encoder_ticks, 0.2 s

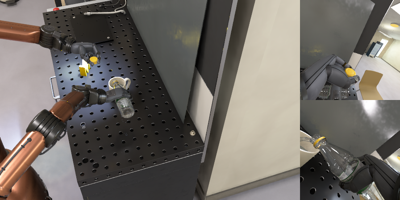R joints -36 79 15 64 62 -57 -63, 598 254 117, 50 3 -87, 87 0 50, 32, tips 12 11 103, 21 59 105, 2 53 106, -10 60 102. L joints 91 24 80 109 52 31 -28, 501 247 373, 24 -93 -29, -97 -25 0, 8, tips 15 -22 104, 14 -46 104, 5 -39 51, -8 -37 46. Torso joints 130. Camera 398 -735 1260, 20 63 -75, 95 -31 0
1636,2943,2215,2782,2758,1400,1329,32,12,11,103,21,59,105,2,53,106,-10,60,102,3079,2315,2958,3286,2640,2399,1727,8,15,-22,104,14,-46,104,5,-39,51,-8,-37,46,130

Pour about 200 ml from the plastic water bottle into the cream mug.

1632,2942,2214,2778,2765,1395,1312,17,17,52,90,16,29,94,4,37,99,-10,55,101,3080,2315,2958,3287,2640,2399,1727,0,16,-49,93,18,-25,93,5,-38,52,-8,-37,46,130
